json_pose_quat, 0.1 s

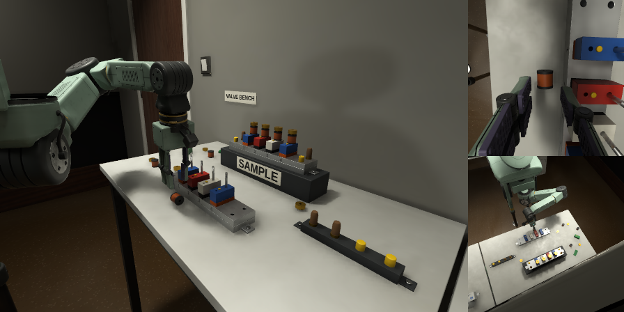R 503 -36 932, 5 14 -99, 100 2 5, 35. Base. Camera 249 -551 1175, 63 71 -32, 75 -66 1
{"arm": {"position": [0.503, -0.036, 0.932], "rotation": [0.031, -0.696, -0.715, -0.066], "gripper": 0.035}, "base": [0.000, 0.000, 0.000]}

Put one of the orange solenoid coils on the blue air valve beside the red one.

{"arm": {"position": [0.501, -0.035, 0.913], "rotation": [0.032, -0.691, -0.719, -0.065]}}
